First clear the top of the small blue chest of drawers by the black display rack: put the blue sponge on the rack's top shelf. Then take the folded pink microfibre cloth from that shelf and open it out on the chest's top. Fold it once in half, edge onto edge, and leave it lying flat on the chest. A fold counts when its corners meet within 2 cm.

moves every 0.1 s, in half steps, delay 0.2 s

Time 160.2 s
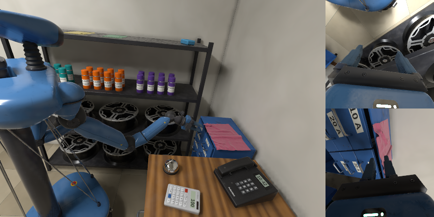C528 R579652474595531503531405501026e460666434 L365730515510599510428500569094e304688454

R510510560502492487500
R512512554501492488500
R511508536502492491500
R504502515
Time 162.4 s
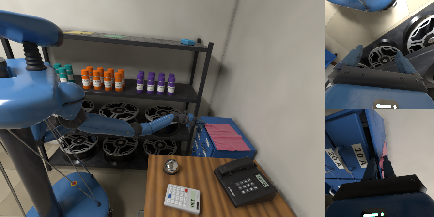C528 R591656494598518503518402500022e468648446 L365730515510599510428500569094e304688454

hold
hold
hold
hold
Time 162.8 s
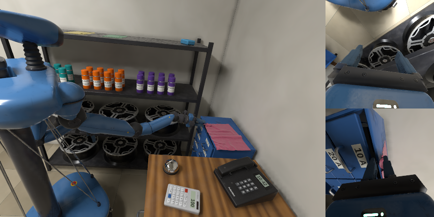C528 R591656494598518503518402501022e468648446 L365730515510599510428500569094e304688454

hold
hold
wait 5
R499488502500498500500
R498478503500496500500
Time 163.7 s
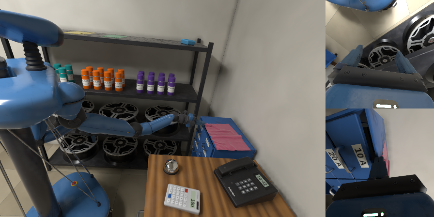C528 R591656494598518503518402501001e468648446 L365730515510599510428500569094e304688454

R497478508500496500500
R498482513500494500500
R497486520500492500500
R496488522500492500500
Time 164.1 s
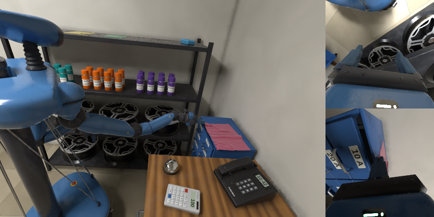C528 R591653495598518505518402501001e468648446 L365730515510599510428500569094e304688454

R496490525500492500500
R498490523500490500500
R498494513
hold
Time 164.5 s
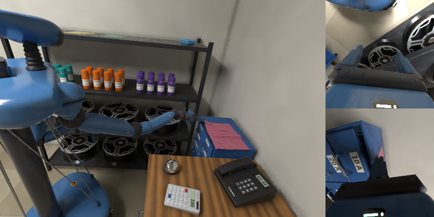C528 R590650500598518511518402502001e468647447 L365730515510599510428500569094e304688454

hold
R500498500
hold
R499508502500502500500
R500522503500504500500
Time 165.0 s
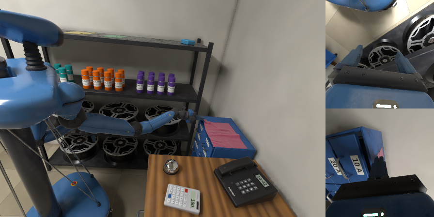C528 R590649502597518514518402502001e468647447 L365730515510599510428500569094e304688454

R502530504501506498500
R503530502500508500522
R502520501
R499506502500502500500
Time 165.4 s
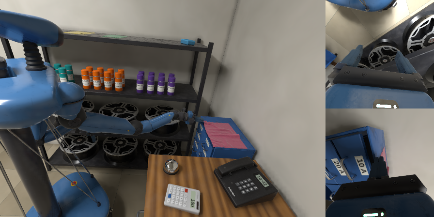C528 R590655503598518510518402501001e469644449 L365730515510599510428500569094e304688454

hold
hold
hold
hold
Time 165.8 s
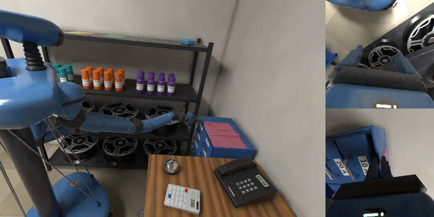C528 R590656503598518509518402501023e469643450 L365730515510599510428500569094e304688454

R488502496
R470502493500502500500
R462502481500506500500
R462496464499508502500
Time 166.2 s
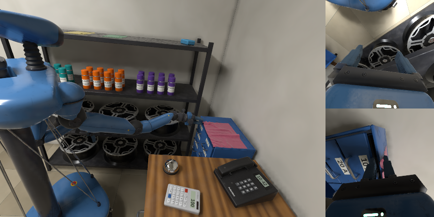C528 R588657502598518508518402501023e468645449 L365730515510599510428500569094e304688454

R470494437499510504500
R479492412501514508500
R488494396500518510500
R495496394500518510500
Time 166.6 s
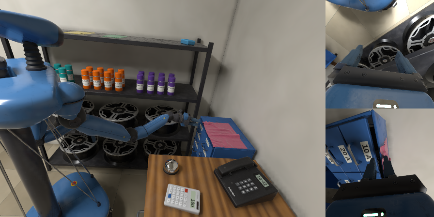C528 R581656492598520502520402500023e461658445 L365730515510599510428500569094e304688454

R501496393500518510500
R502496391500520510500
R504498392502520511500
R505500401502518511500
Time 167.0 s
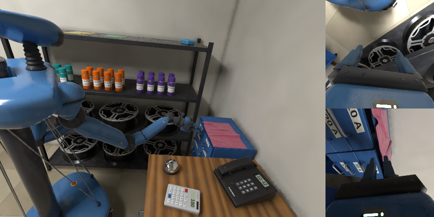C528 R579655466595529488529404496023e459666434 L365730515510599510428500569094e304688454

R509500409502516511500
R514500415503516510500
R517500420501514508500
R521504426501512508500
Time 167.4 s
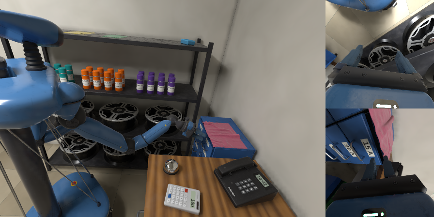C528 R580655448591536478535407491023e461667430 L365730515510599510428500569094e304688454

R516502449501508506500
R506500479
hold
hold
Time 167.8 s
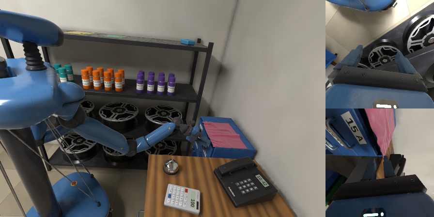C528 R584656435587541472539409488023e465665425 L365730515510599510428500569094e304688454

hold
hold
R514498495
R526498489
R526500489
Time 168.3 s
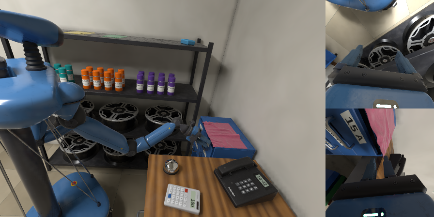C528 R584656435587541472539409488023e465665425 L365730515510599510428500569094e304688454

R522500491
R520498493
R516500495
R510500497
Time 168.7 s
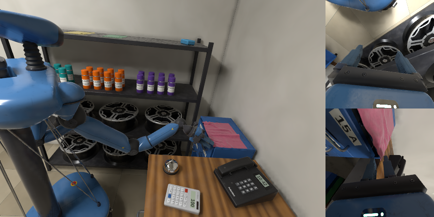C528 R590656432587541472539409488023e469661424 L365730515510599510428500569094e304688454

hold
hold
R499500502500500500476
hold
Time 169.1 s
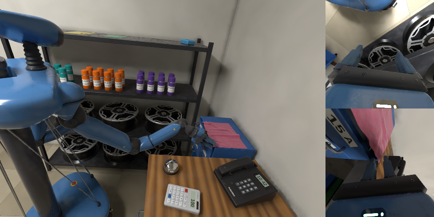C528 R592656432587541472539409488023e470660424 L365730515510599510428500569094e304688454

hold
R500498500
hold
hold
hold
